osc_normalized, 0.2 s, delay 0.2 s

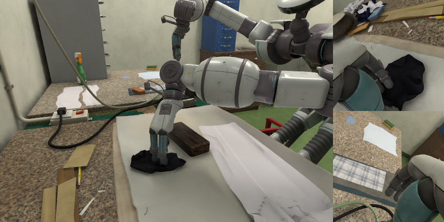R 646 -307 233, -1 1 -100, -23 -97 -1, 52, tips 22 21 153, 30 94 154, 6 94 154. L 899 264 21, -1 1 -100, -50 -86 -1, 39, tips 21 -28 153, 30 -87 155, 6 -88 154. Camera 1053 833 402, -27 -89 -37, -96 29 -2

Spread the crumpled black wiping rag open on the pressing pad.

[0.000, 0.000, 0.000, 0.000, 0.000, 0.000, 0.11, 0.000, 0.000, 0.000, 0.000, 0.000, 0.000, 0.000, 0.000, 0.000, 0.008, 0.015, 0.003, 0.000, 0.000, 0.000, 0.11, 0.000, 0.050, -0.007, 0.000, -0.050, -0.007, 0.000, -0.043, -0.001]
